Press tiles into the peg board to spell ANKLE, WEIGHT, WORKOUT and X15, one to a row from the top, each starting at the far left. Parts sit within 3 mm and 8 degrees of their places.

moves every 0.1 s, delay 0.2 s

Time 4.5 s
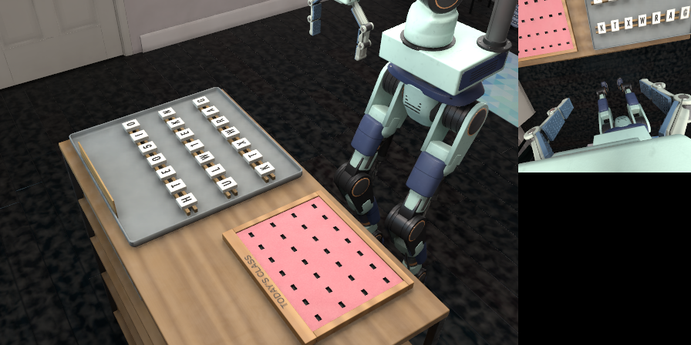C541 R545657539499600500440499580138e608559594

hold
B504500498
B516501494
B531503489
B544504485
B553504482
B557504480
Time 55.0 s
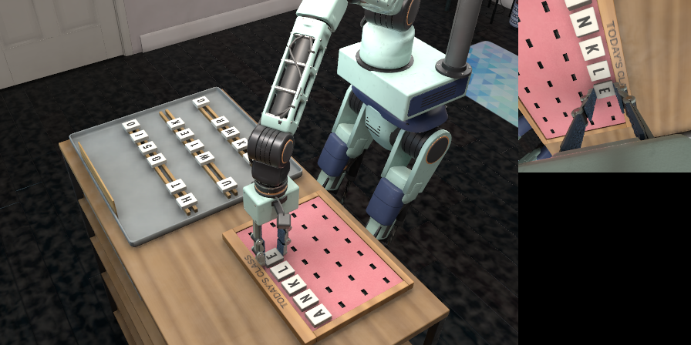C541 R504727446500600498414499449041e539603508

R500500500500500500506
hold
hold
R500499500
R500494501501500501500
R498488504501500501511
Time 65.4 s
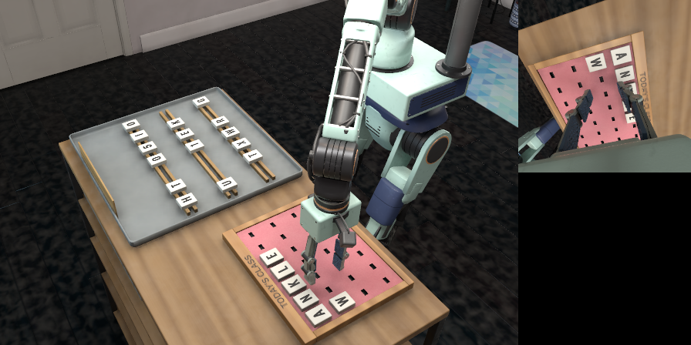C541 R529720431500600499414499449058e552602502

R468501548
R469501548
R469501548
R469501547
R469501548
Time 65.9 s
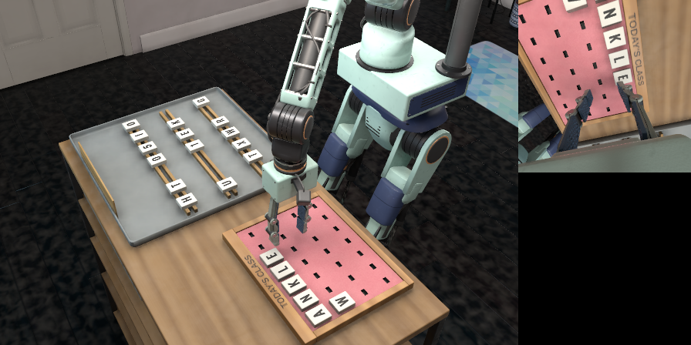C541 R512720457500600499414499449058e543591515

R470499547
R469499548
R469500548
R470501547e487495522
R470500547e488496522
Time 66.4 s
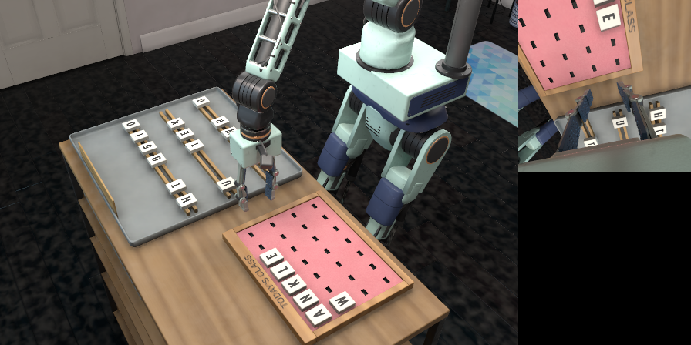C541 R495720483500600499414499449058e534585530

R469499548e487497524
R469499548
R468498548
R468498548
R469500548
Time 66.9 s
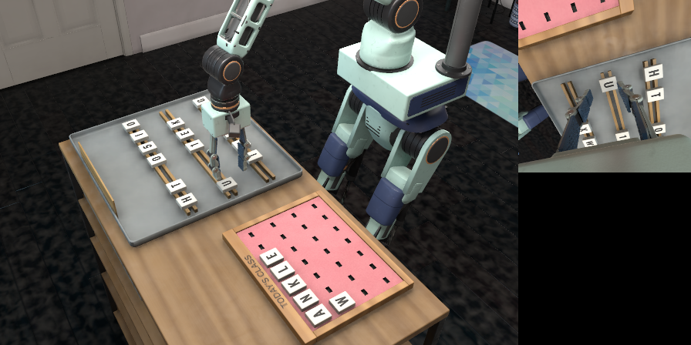C541 R479719510500600499414499449058e527583543

R470502547
R470502547
R469501546
R468501545
R472503540
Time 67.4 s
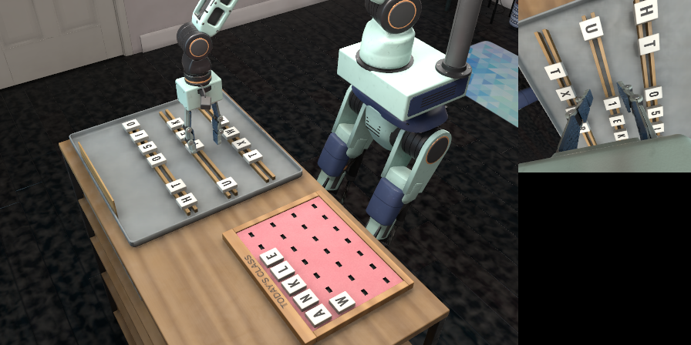C541 R463720536500600499414500449058e519585558

R478506534
R485508522
R491508512
R496505505
R498502502
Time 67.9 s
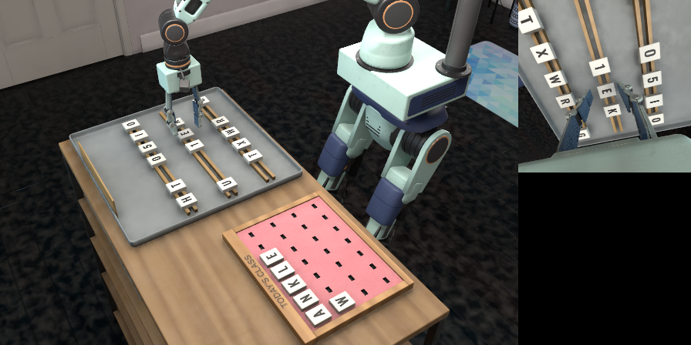C541 R450722556501600499414500449058e512591568

hold
hold
hold
R500508501
R499515501
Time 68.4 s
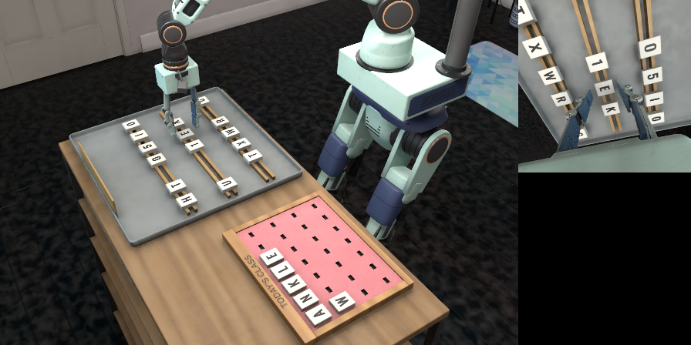C541 R448723557500600499414500449058e511592569

R499514501
R500507500
R500502500
hold
R500500500500500500472
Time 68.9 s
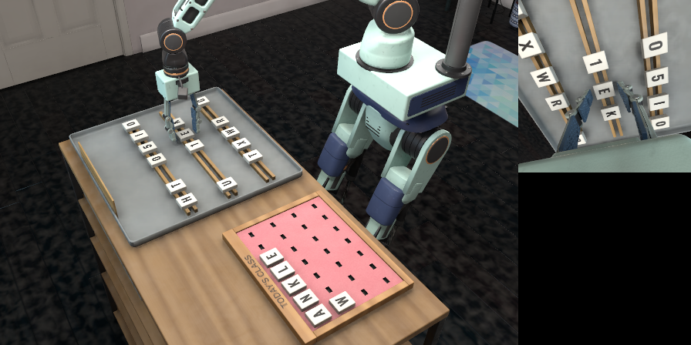C541 R448728557500600499414500449058e509595569

hold
hold
hold
hold
hold
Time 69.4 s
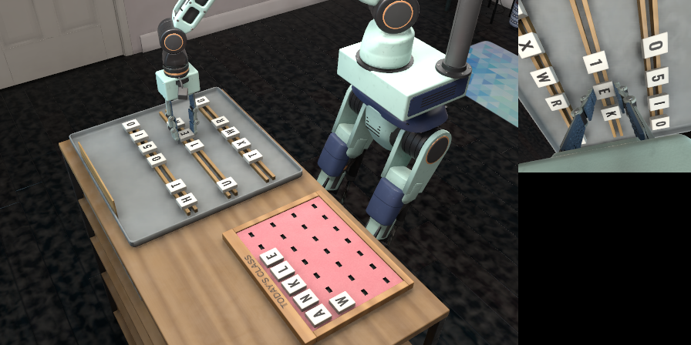C541 R448728557500600499414500449042e509595569

R500499500
R501492500
R502484498
R507478489e513485493
R513478478e516483487
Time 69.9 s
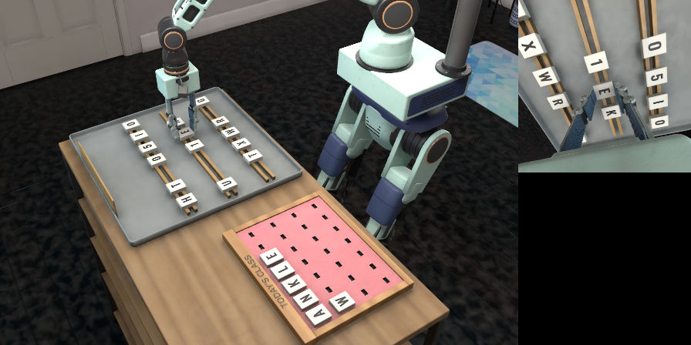C541 R448726557500600499414500449041e510595569

R521485468e516484482
R526493461e515486479
R529498457
R531499454
R531499455
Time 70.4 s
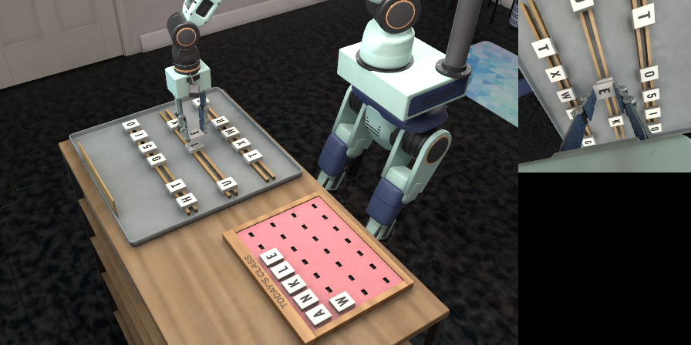C541 R458718542500600499414499449041e517586562

R529499456
R529500455
R528501456
R530502456
R531501456
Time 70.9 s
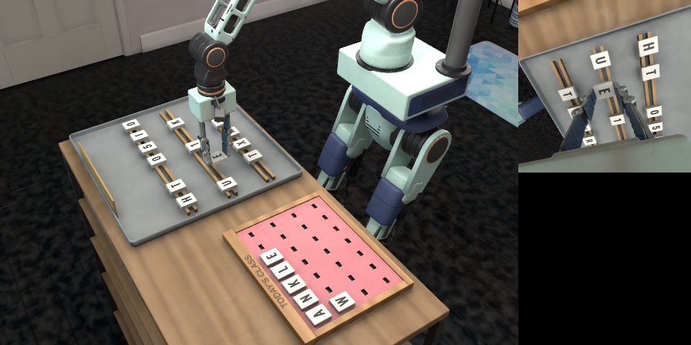C541 R474718517500600500414499449041e525583549

R530500456
R528500457499500500500
R529500456
R531499454e517504474
R530499454
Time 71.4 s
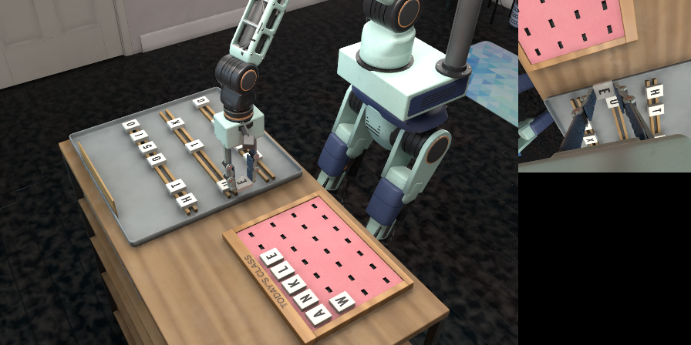C541 R490718493500600499414499449041e532583536

R529499455
R529500455
R529501457
R529501457
R529500456
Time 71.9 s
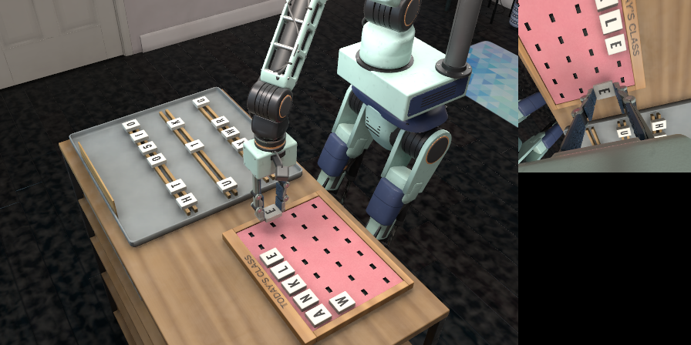C541 R506718468500600499414499449041e540586522

R529499455
R530500456
R531501456
R530502457
R526503461
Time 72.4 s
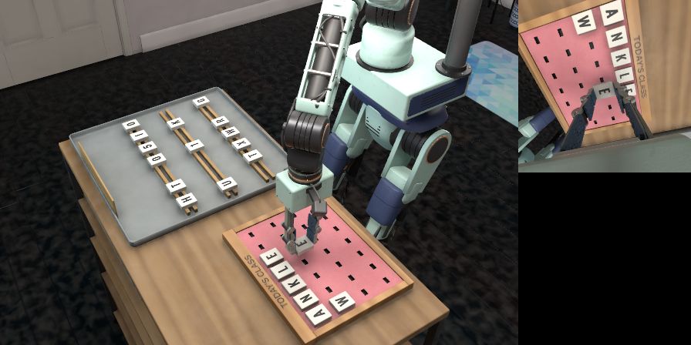C541 R522718444500600499414500449041e547594510

R521505468
R514507478
R508509487
R503506494
hold
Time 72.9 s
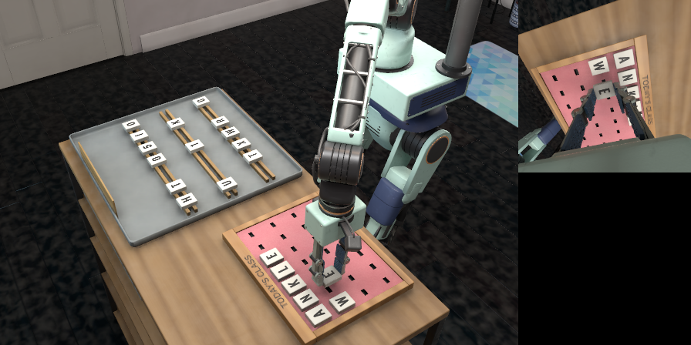C541 R533721427500600499414499449041e554604499

R500500499
hold
hold
hold
R500505501
R499510502
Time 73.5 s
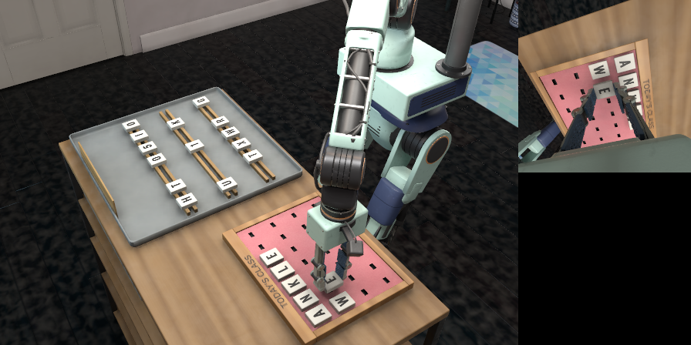C541 R533722426500600499414499449041e554606498

R499512502
R499509500
R500508500
R500509501
R500506501
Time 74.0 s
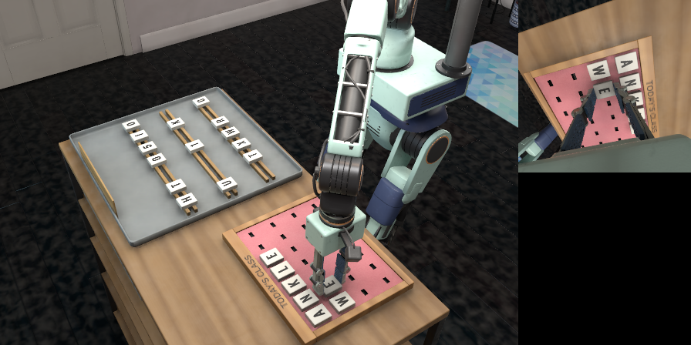C541 R533726426500600499414499449041e553608497

hold
hold
R500503500
R500502500501500501515
R500501500501500501506
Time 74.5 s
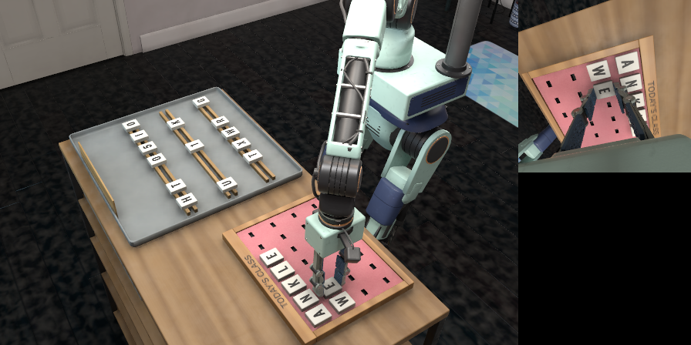C541 R533727426500600498414499449041e553609497

hold
hold
R500499500
R500493501
R498485503500500500511
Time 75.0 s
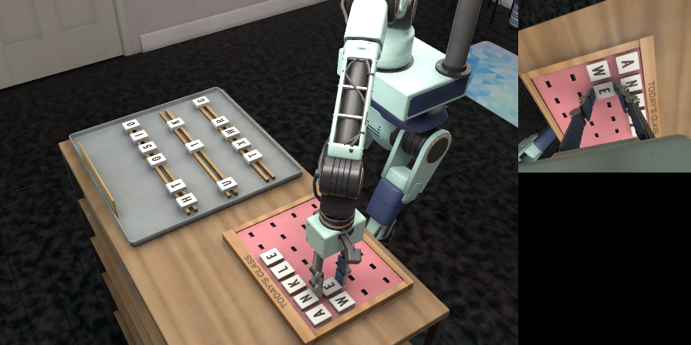C541 R533728426500600499414499449047e553609497

R490482512
R480483522
R471489531
R465496536e485484518
R462499540
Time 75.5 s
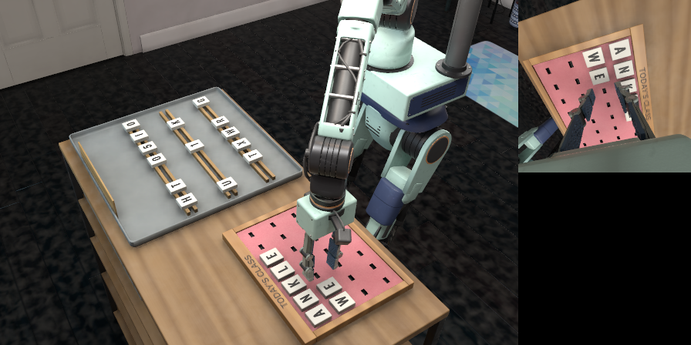C541 R527720433499600498414499449050e551602502

R462499540
R463499540
R464499541501500500500
R463500541
R461501542
